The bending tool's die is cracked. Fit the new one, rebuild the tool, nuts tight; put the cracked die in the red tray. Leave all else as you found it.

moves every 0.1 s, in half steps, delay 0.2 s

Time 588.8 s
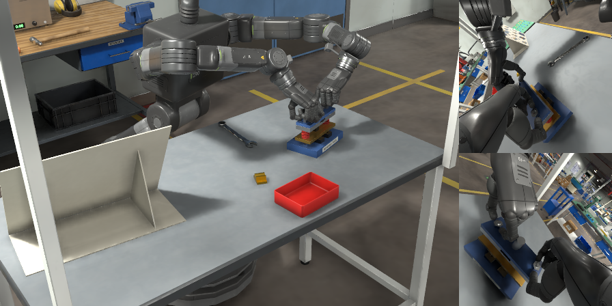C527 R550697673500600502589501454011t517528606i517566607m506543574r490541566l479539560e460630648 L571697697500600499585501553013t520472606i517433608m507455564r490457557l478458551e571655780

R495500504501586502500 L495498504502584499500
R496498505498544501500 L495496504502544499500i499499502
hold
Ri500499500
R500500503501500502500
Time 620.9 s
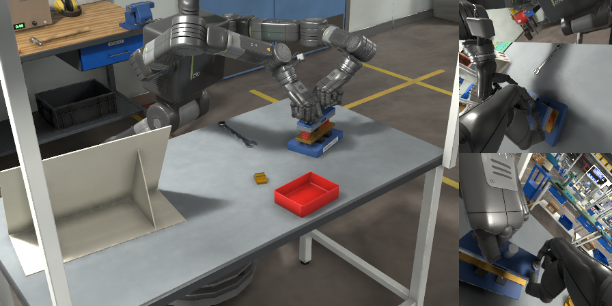C527 R550696672500600501567500426012t518527606i517567608m507543574r490540566l478539560e466619657 L570697697500600500598500520013t517472606i517433608m507457574r490460566l478461559e568655772

hold
R497498502501508502500 L498496504
hold
hold
hold
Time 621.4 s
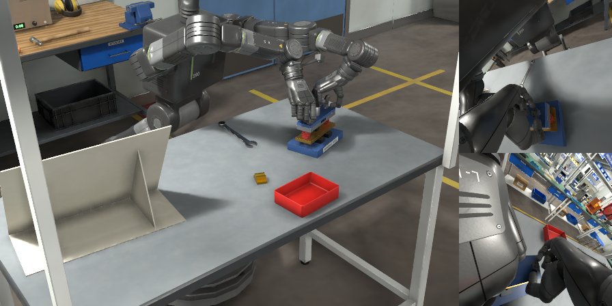C527 R550696673501600500532500405012t518527606i517567608m507543574r490540566l478539560e476620664 L570697697500600500598500480013t517472606i517433608m507457574r490460566l478461559e556653754

R500500503t500505500i501495500e504516492 Lt500495500i500505500
R502500503500492500500e500524483 L498498504499494498500
R501500502500456500500i500495500e472526459 L501500504499456498500i501506500
R500498500500416500500t500502500i500495500 L502500506500416500500i500505500e567502602
R500498500500390500500t500501500i499500500 L502498506500390500500t500501499i500503498
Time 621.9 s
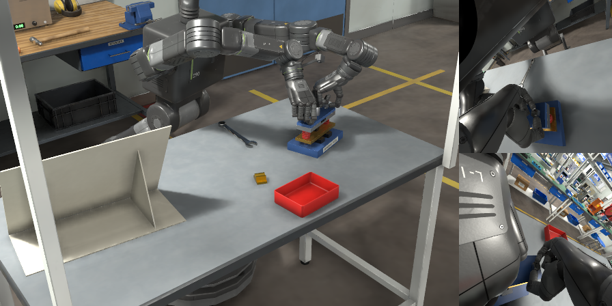C527 R551696673500600501537500407006t518531606i518562608m507543574r490540566l478539560e476622663 L570697697501600500599499484006t517469606i518437608m507457574r490460566l478461559e557652755

R501496502502384499500t500502498i501495498m500500499r500500499l500500499 L501496504498384501500t501495497i502508496m500500498r500500498l501500498
R501498502502394499500t500508495i502489494m500500497r500500497l500500497e435538447 L502498503497392502500t502489494i503513492m500500497r500500497e542490619
R501498502500406497500t501512493i503486491l501500497 L502496503496404501500t502488494i503513492m500500497l501500497
R501496502500412497500t501510495i502488493m500500497r500500497 L501496504497410500500t502487494i502514493m500500497r500500497
R501494502502418499500t501512495i502488494m500500497r500500497l501501498 L501494504497418500500t502489495i501513494m500500497r500500497l500500498e505460564
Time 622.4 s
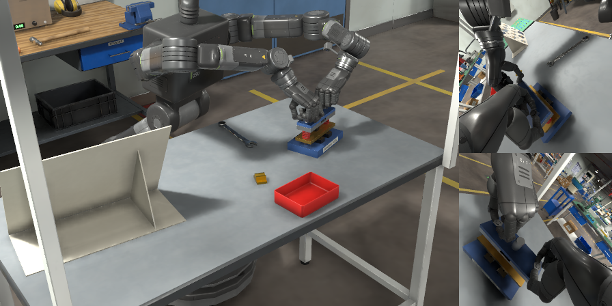C527 R551697672499600501596501471003t518533605i518560607m507543572r490541564l478539558e460629648 L571697697501600501574499568003t518467605i519440607m507457571r490460563l479461558e572652783

R501494502502420499500t501511496i502488495m500500497l501500498e492544483 L501494504498420501500t502490496m500500497r500500497l500500498
R501494502500424497500t501510495i502489495m500500497r500500497l500500498 L501496504498424501500t502491496i500511494m500500497r500500497l500500498
R501496502500424497500t501509495i502490495m500500497l500500498 L499496506497424500500t501492496i499511495m500500497l500499498
R501496502500422500500t501508496i502491496m500500497r500501497l500500498e531552502 L499496506499422498500t501493496i499510495m500500497r500499497l500499498e483428508
R501496502500422500500t500507497i501492496m500500497l500501498 L499496506499422498500t501494497i500509496l500499498
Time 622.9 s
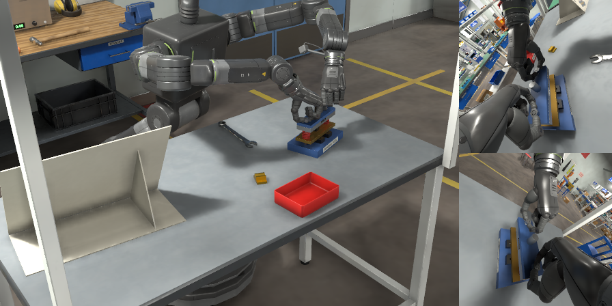C527 R552696672499600501592500540003t518533606i518559608m507543567r490540560l479540554e455640643 L571697698500600501512499599003t518467606i520440608m507457566r490460559l479461554e573641798

R500496503500422500500t500506497m500501498 L499498506500422500500m500499498
R501498504500420500500i501493496r499501499l500501499 L499498506500422500500t501495498i502508496r499499499l500499499e488476474
R501498504500418500500t499505497m500501499r499501499l500501499 L499498506502418499500m500499499l500499499e500508470
R501498504498408501500m500501499 L498498507500406497500r499498499
R499498506497394500500r500501499 L496498505499392498500i501508496
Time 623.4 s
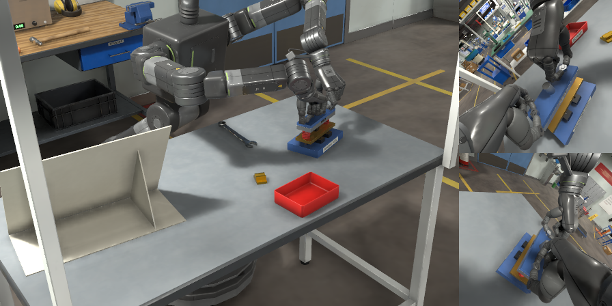C527 R553696672499600501546499589004t519533606i518559608m507544563r490542557l479541552e466651645 L571697698500600501448499585004t518467606i518440609m507456563r490458556l478459552e568627797

R499496506498400501500 L496496505499400498500
R499498506498414501500 L495496504500414497500
R498498504497426502500e581486597 L495496504502426499500e471492432
R498496504497444502500 L495496504502444499500
R498494504497470502500t499506497 L498496504502470499500
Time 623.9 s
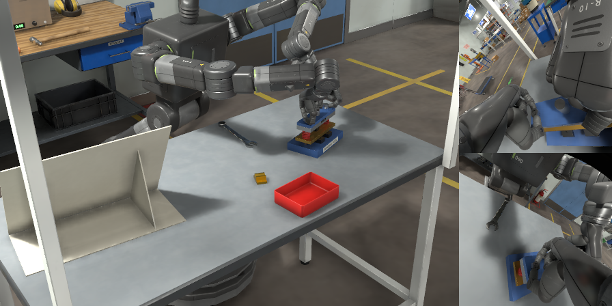C527 R553696673500600501469499595004t519533606i518560608m507545563r490543556l478542551e487654662 L571697699500600500402500521004t519467606i518440608m507455563r490457556l478458551e564626781

Ri502492496
hold
hold
R497498502497504500500t499503499i500495498 L498498504500504500500t500497499i501504498
R497496502497508500500t501500500i499500500 L498498504500508500500t499500500i500501500
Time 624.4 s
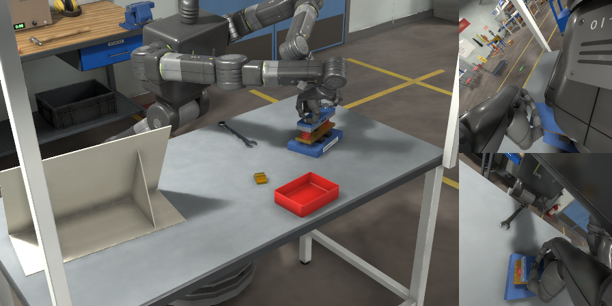C527 R553696674499600501451499587004t519533606i519560608m507545563r490543556l478542551e495652673 L570697699500600500400500502005t519467606i518440608m507455563r490457556l478458551e561626774

R497496502498512501500t500499500i499501500 L497498502500512500500t500501500i500499500
R498498501497520502500t500498500i500501500e485494484 L498498501500520500500t500502500i500499499
R498500501497552502500t500498500i500502500 L501498502500552500500t500503500i500498500
R497498500498586501500t500497500i500503500e417490407 L501498502500586500500t500503500i500498500e531508572
R495494496500606500500t499495500i500505500m500499504r500500503l500499501 L500496500500606500500t499504500i499495500m500501504r500502504l500501503
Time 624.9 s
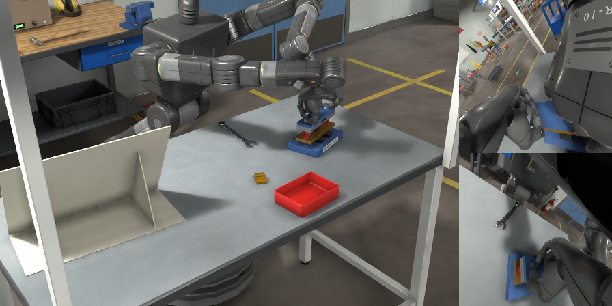C527 R554696674499600500462500593007t519531606i518562608m507545563r490543556l478542551e493652669 L570697699500600500401500515007t519469606i519438608m507455563r490457556l478458551e562626776

R495494496500612500500m500499506r500499504l500498505 L500496500500612500500t499502500m500502507r500501504
R496496498500606497500t499498500m500500506r500498507l500499504e401480432 L501498502499606498500t499501500i499498499m500502507r500502507l501502506e527536572
R497498500500594497500t499501500i499500499m499500506l500499502 L503498500497592500500m500500506
R494498499502586499500m499500505r500501503l500500502e433460471 L502496499498584501500m500499504r500499503l500500503
R497500500500582500500m500499504r500500502l501499504 L502498499498582501500r500500502l500500502
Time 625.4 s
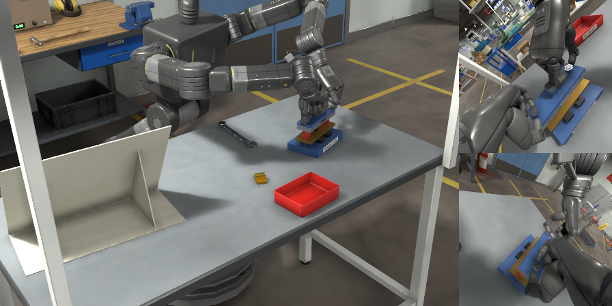C527 R553696672499600500547501588014t518526606i518566608m507544569r490541562l478540555e469648648 L571697699501600501449499586012t518473606i517433608m507458570r490459562l478460556e570631796

R498498501500580500500m500500502r500500502 L502498499498580501500m500499502r500500502
R498496501499578498500e473426510 L502498499500578500500e509540498
R496496501499576498500r500499501e487406530 L499496498500576500500l501500501e509558476
R494496502500574500500 L496496498500576500500r500501501
R495498504500572500500 L497500500500574500500
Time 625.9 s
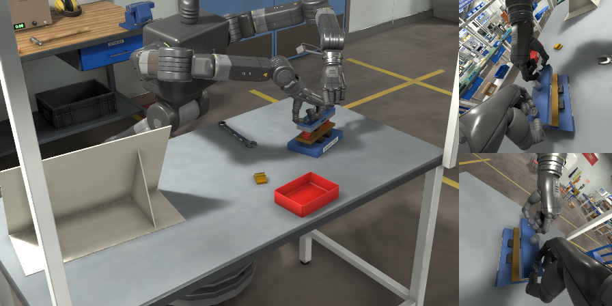C527 R552696672499600501593501536012t517527606i517567608m506544574r490541565l479539559e456635645 L571697698501600501516499599013t518473606i517433607m507456574r490459565l478461559e573642800

R497498502500572500500e530408573 L500498500500572500500
R498496501500572500500e533428570 L497498500500572500500
R497496500500574500500e531466544 L497498500500574500500
R497500502500588500500e538508517 L496500498500586500500
R497498502499604498500e549534505 L495496496502600499500
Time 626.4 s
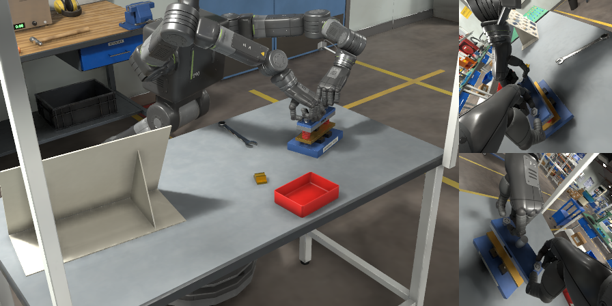C527 R551696672499600501597501474012t517527606i517567608m506544574r490540566l479539559e460612659 L571696698500600500572500569013t518473606i517433607m507456574r490460566l479461560e573653788

R497498502499612498500e565540516 L493500498502610499500
R498496504500610500500e573550520 L494500499502610499500
R498496507500580500500e555544513 L494496502502580499500
R496500505501538502500 L495494504502538499500
R495498504
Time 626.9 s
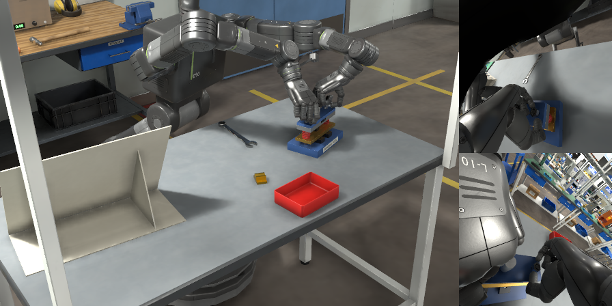C527 R551696673501600501542500409012t517527606i517567608m506544574r490540566l479539559e473618664 L570697697499600500599501489013t518473606i517433607m507456574r490460566l479461560e561653760

hold
hold
Rt500504500i500496500e504512495 L497498502t500496500i501504500
R499498498500492500500t500505500i500495500e498520484 L497498502499492498500t500495500i501505500
R499498498500454500500e469524458 L497498502499454498500e545498559
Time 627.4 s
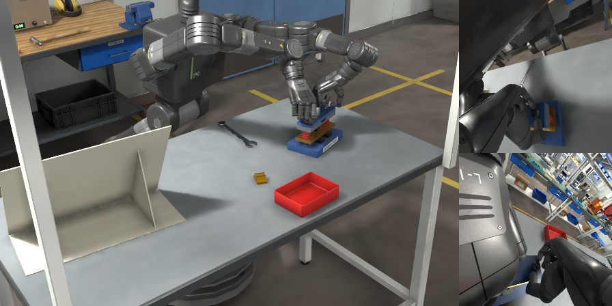C527 R551696673501600501533501406012t517528606i517566608m506544574r490540566l479539559e476621664 L570697697500600500598500480013t518473606i517433607m507456574r490460566l479461560e556653754

R499496498500412500500i500495500 L500498503499412498500i500505500
R499498498500388500500t500499500i500498500e424526432 L501496504500386500500i499500500
R500498500499384498500t500503497i501495497m500500499r500500499l500500499 L501496504498382501500t500498498i500505498m500500499r500500499l500500499
R500498500500394497500t501510495i502489494m500500497r500500497l500500498 L501496504497392502500t501491495i502510494m500500497r500500497l500500497e541492617
R500498500502406499500t501513493i503486492m500500497l501500497 L500496503496404501500t502487493i503514492
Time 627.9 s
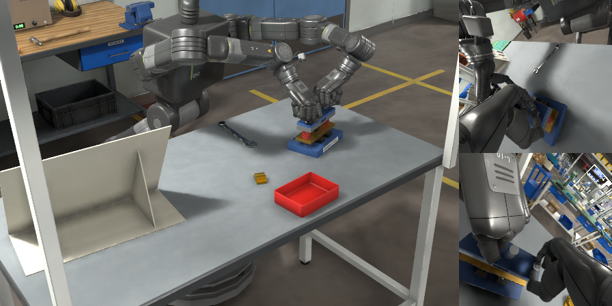C527 R551696672499600501581501441006t518531607i518562608m506544574r490540566l479539559e466625653 L570697697502600501592498539006t517468607i518438608m507456574r490460566l479461560e568653772

R501494502502414499500t501511495i502488494m500500497r500500497 L500496503496414501500t502489494i503512493m500500497r500500497l501500497
R501496502502418499500t501512495i502487494m500500497r500500497l501501497e482544476 L499494506497418500500t502488494i502513494m500500497r500500497e505460564
R501496502502420499500i502488494m500500497r500500497e495542484 L499494506498420501500t502488495i501512495m500500497r500500497l501499498e496440548
R501496502502422499500t501511495i502489495m500500497r500500497l500500498 L498494504497422500500t502489496m500500497r500500497l500500498
R501498502500422497500t501510495i502490495m500500497r500501497l500500498 L499496506497422500500t501490495i502511494m500500497r500499497l500500498
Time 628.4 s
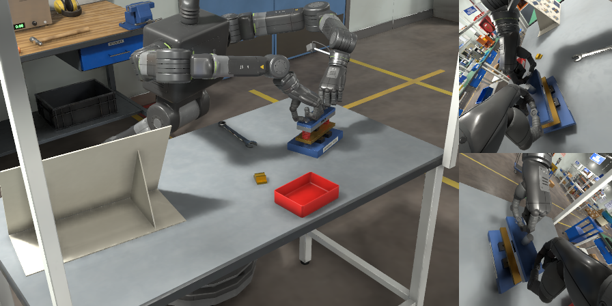C527 R552696672498600501599501516003t517533606i518559607m506544569r490540561l479540555e455635644 L571697698501600501536499593003t518466605i518440607m507456569r490460561l479461556e574648795

R501498502502422499500t501509495i502491495m500500497l500500498e531556502 L499496506497422500500t501491495i501511494m500500497r500499497l500500498
R501498502500420500500t501508496i502491496m500500497r500501498l500501498 L499496506500420500500t501492496i501510495m500500497l500499498
R500498503500418500500i501492496m500501498 L498496507500418500500t501493497m500500497r500499498e479450476
R500498503500418500500t500507497i501492496r499501499l500501499 L498498507500418500500i502509496m500499498l500499499e492488473
R500498503500414500500m500501499l500501499 L496498505499414498500t501494497r500499499l500499499e498510461
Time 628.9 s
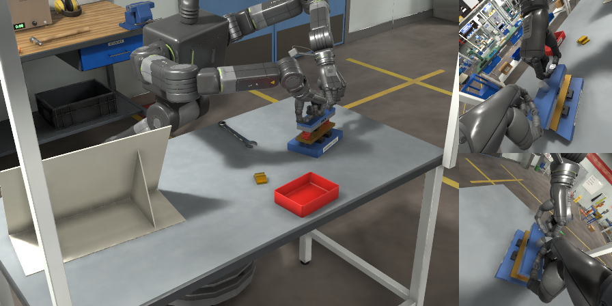C527 R553696672499600500567501575003t518533606i519560608m506544564r490541557l479540552e460648643 L571696698500600501470500595004t517466606i518440608m507456565r490459557l479460552e570631799

R501498504498402501500r500501499 L496498505499400498500r500498499
R499498506498394501500t500506497r500501499e611504587 L496498505499392498500i501509495
R499498506500406500500r500502499 L497498502500406497500t501495498
R498498504498424501500 L497498502502424499500
R498500504497434502500 L497500502502434499500
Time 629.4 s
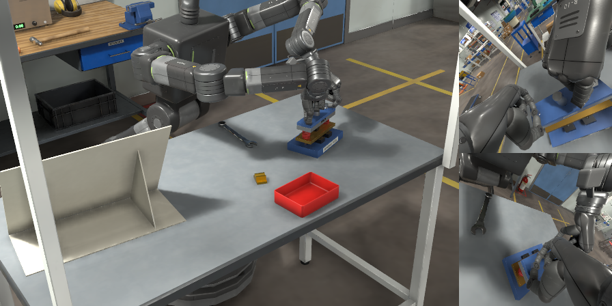C527 R553696673500600500491500600004t519533606i518560608m506545563r490542556l478541551e480653655 L571696699500600500410500543004t518467606i518440608m507455563r490457556l478458551e567628787

R498496504497448502500e560486580 L497496502502450499500
R498494504 L497494502502474499500t500493497
R498490501 L497492502500492500500
R498490501 L497490502
R497490502
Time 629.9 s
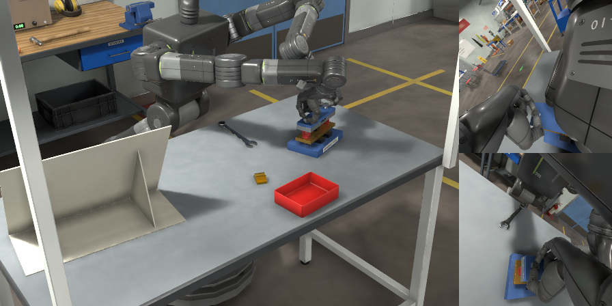C527 R553696673500600500452499588004t519533606i518560608m506545563r490543556l478541551e494651672 L570696699500600501400500502005t519467606i518440607m507455563r490457556l478458551e562627775

R497490502
Rt498506497
hold
Rt498505497
Rt499504498i501494497 L497496502
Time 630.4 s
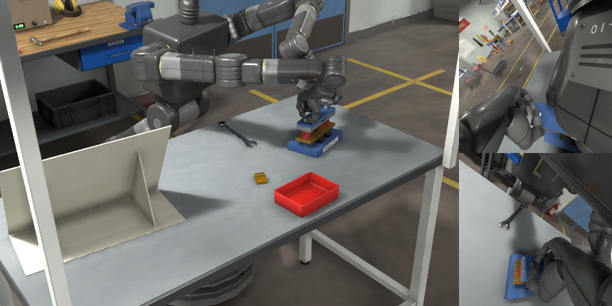C527 R553695673499600500452500587004t519533606i518560608m506545563r490543556l478541551e495651672 L570695699500600500400500502005t519467606i518440608m507455563r490457556l478458551e562627775

R497496502498502501500t500501499i500498499 L497492502
R497500502498506501500t500499500i500500499 L497484502
R496502501498512501500t500499500i500501500e494496492 L498478501
R496502501498520501500t500498501i500502500 L500474503499504498500
R497500500498552501500t500497500i500502500 L502478509500522500500
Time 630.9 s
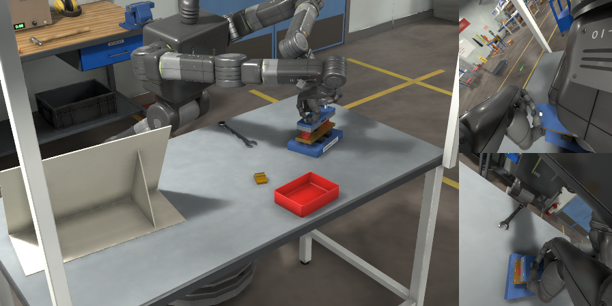C527 R554696673499600500454500589006t519532606i518561608m506545563r490543556l478541551e494651672 L570693699500600500400500502005t519467606i518440607m507455563r490457556l478458551e562626775

R497500500498586501500t500495500i499505500m500499502r500499501l500499501e416488405 L503484518500544500500e520492553
R495496496499608498500t499496499i499504499m500499506r500499502l501497503 L507500530500566500500t499494497e530506583
R493496498500614497500t499499500m500498507r500498506l500498505 L509514538500584500500e538522607
R494494499500618497500t499500500m500499507r500499504 L511524544500594500500e538538617
R498496501502616499500m500500505r500497504l500500502 L509526546500594500500e530546613
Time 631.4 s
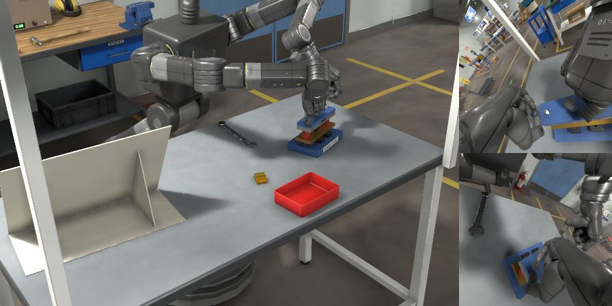C527 R553696672498600499514501599013t518527606i517567608m506544567r490542558l479539553e480647656 L571691703500600501407500536004t518467606i518440607m507455563r490457556l478458551e565624785

R498496501502608499500m500501504r500498504l501501503 L507526542500588500500e521548597
R498498501500600497500r500500504l501500504 L506522538498582501500t501493497i501507497
R496496501499592498500r500501503l500500503e474404525 L506522535498574501500i501507498
R497496502499584498500 L507522532498568501500t501493497
R497496502500580500500e516380578 L507522530500566500500i501507497
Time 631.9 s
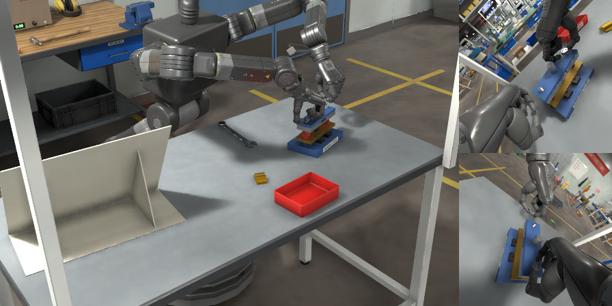C527 R552696672499600500588501547013t517527606i517567608m506544574r490540565l479539559e458634646 L574698713501600501458500591003t518466606i518442607m507455563r490457556l478458551e571634811

R496498501502574499500 L506526525500558500500t500494497
R494496499500570500500e535404604 L504532519500544500500t500495498i501507496
R494496499500568500500e534440582 L502540516500532500500t500496498
R497496500500568500500e529470556 L501542512500526500500
R497500500500580500500e533498530 L500546507500518500500
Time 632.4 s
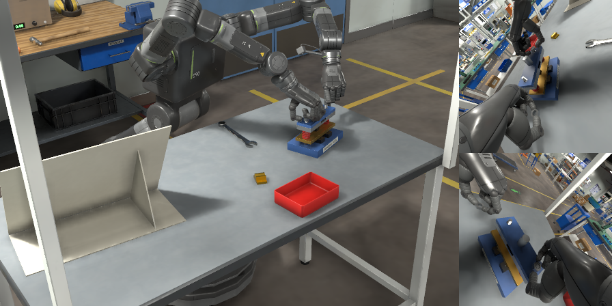C527 R551696672499600501599501483013t517527606i517567608m506544574r490540566l478539559e462607665 L575705719500600500505500600004t518467606i518440609m507455563r490457556l478458551e573645820

R497500502499600498500e540522510 L498548501
R497498502499612498500e552542499 L497534500
R497496502499614498500e561562491 L497514500
R495496504500582500500e550554493
hold
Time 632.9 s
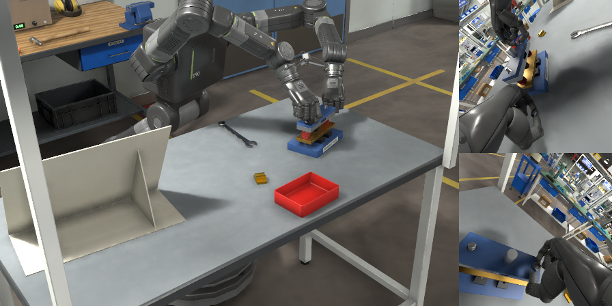C527 R551696673501600501556500417013t517527606i517567608m506544574r490540566l478539559e470607672 L576716721500600500516500599005t518467606i518440609m507455563r490457556l478458551e574652820

R496498501501508502500
hold
hold
hold
hold
L498498497
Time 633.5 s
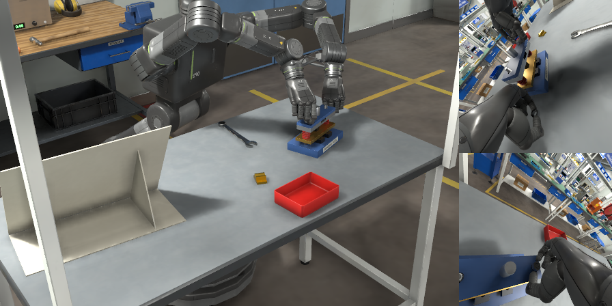C527 R551696673501600500533500406013t517527606i517567608m506544574r490540566l478539559e476613671 L576716721500600500515500599005t518467606i518440609m507455563r490457556l478458551e574652820

hold
L498496497
hold
R497498500
hold
Rt500505500i501496500
R498498497i501495500e501506494
R498498497500484500500i501495500e488522467
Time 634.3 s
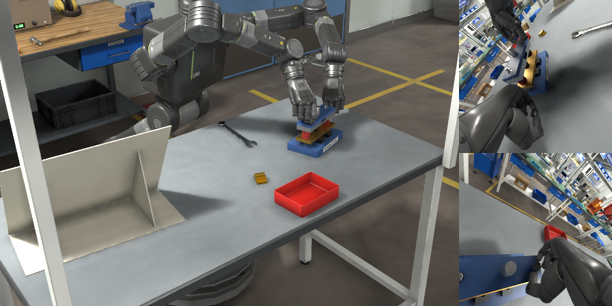C527 R551696673500600501533500406013t517527606i517567608m506544574r490540566l478539559e476613671 L576716720500600500515500599005t518467606i518440609m507455563r490457556l478458551e574652819

R498498497500440500500i500495500e456540425
R496498495502402499500t500501500i500498500
R496496495502384499500t500499499
R499496498500386497500t500505497i501493497m500500498r500500498l501500499e427536433 L497498500
R500498500500400497500t500512494i502488493m500500497r500500497l501500497
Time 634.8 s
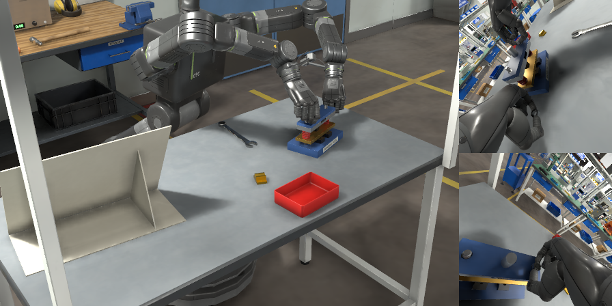C527 R551696673500600501564501423006t518531607i518561608m506544574r490540566l478539559e469619659 L576716720500600500515500599005t518467606i518440609m507455563r490457556l478458551e574652819

R500496500500412497500t501513494i503486492m500500497r500500497
R500496500502420499500i503486493m500500497r500500497l501500497
R501496502502420499500i502487494m500500497r500500497
R501496502502420499500t502511495i500488494m500500497r500500497l500500498
R500496500502418499500t502510495i500490494m500500497r500500497l500500498
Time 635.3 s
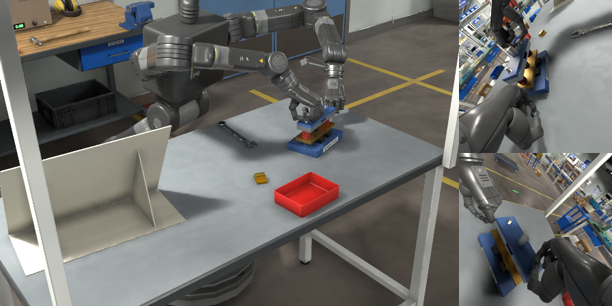C527 R551696672499600501600501497003t517533605i520560607m506544570r490540562l479539556e455629646 L576716720500600500515500599005t518467606i518440609m507455563r490457556l478458551e574652819

R500496500500414500500t502509496i502491495m500500497l500500498
R501498502499410498500t501508497i502492496m500500497r500501498l500501498
R500498503500402500500t500507497m500500497e563552520
R500498503500392500500i501492496m500501498r499501498l500501499
R500498503500382500500m500501498l500501499e604526562
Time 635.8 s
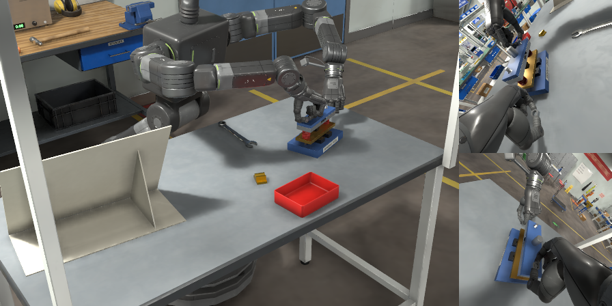C527 R552696672499600500576501565004t518533606i519560608m506544565r491540558l479540553e459646643 L576716720500600500515500599005t518467606i518440609m507455563r490457556l478458551e574651819

R500498503502380499500t501506497r500501499
R498498504500398500500r500502499l500501499
R497500502498426501500
R496498501498444501500
R496498501498448501500
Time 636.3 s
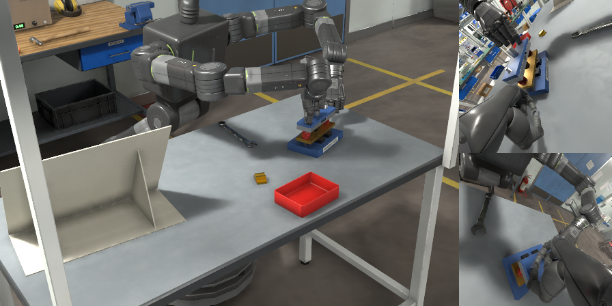C527 R553696673500600500492500600004t518533606i518560608m506545562r490542556l478541551e482653657 L576716720500600500515500599005t518467606i518440609m507455563r490457556l478458551e574651819

R496498501498452501500e554484575
R498494501497470500500
R499490498 Lt500496498i502507495
R496492498497498500500
R496494498e511490514
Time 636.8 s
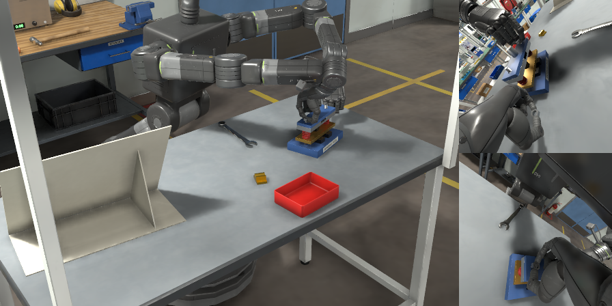C527 R553695673499600500452499588004t518533606i518560608m506545562r490543556l478542551e495651672 L576716720500600500515500599005t518467606i518440609m507455563r490457556l478458551e574652819

R496496498498500501500e507492512 Lt500494498i501508496
Re504498509 Lt500493497i501509495
hold
Lt501492497
Li502509496
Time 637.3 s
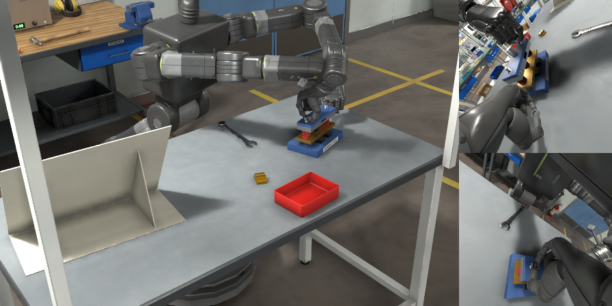C527 R554694673499600500450500587004t519533606i518560608m506545562r490543556l478542551e496649674 L576716720500600500515500599005t517468607i518441607m507455563r490457556l478458551e574652819

R497494500
R497488500
R496480501e503484510
R496474501e504474515
R490476503500510500500e487464490
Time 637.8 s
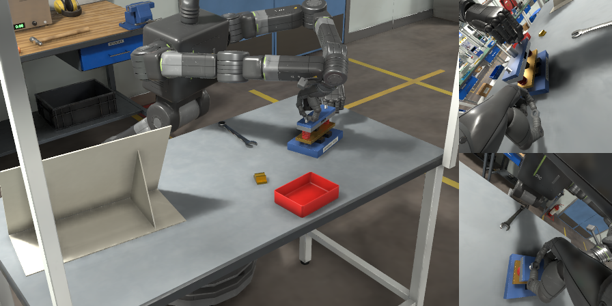C527 R554694673499600500450500587004t518533606i518560608m506545562r490543556l478542551e496649675 L576716720500600500515500599005t517468607i519441608m507455563r490457556l478458551e574652819

R481480502500526500500e456462448 Lt501493497i501508496
R471482502500538500500e431462422
R464490502500552500500e413480408
R460502503500566500500e395496401
R455508504502578499500e379514399
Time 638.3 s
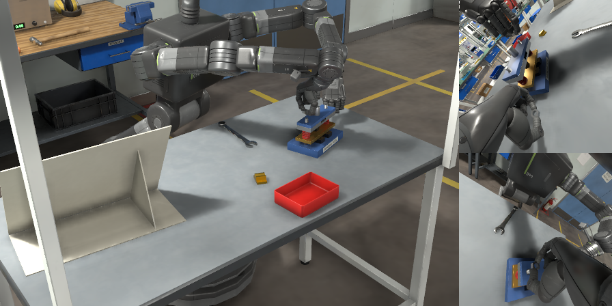C527 R551689674499600499464500593004t518533606i518560608m506545562r490543556l478542551e488640667 L576716720500600500515500599005t517468607i519441608m507455563r490457556l478458551e574652819

R449510506500588497500t499506497e371512409 Li501507497
R446510505500596497500e364490430
R443514508500600497500e367472450
R443520508502600499500e376462471 Li500507496
R447532510502592499500e404458489
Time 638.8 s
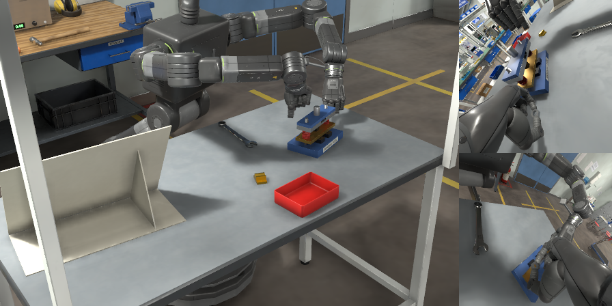C527 R540691674498600499531501595004t517533606i518560608m506545562r490543556l478542551e459638644 L576716720500600500515500599005t518468607i519441608m507455563r490457556l478458551e574652819

R454542509500586497500e433444508
R463566508500566497500e464472505 L498504501
R474596505502540499500e492526489 L497516502
R487600502503518500500e510558480 L497524502
R497578500e513560480 L496522501
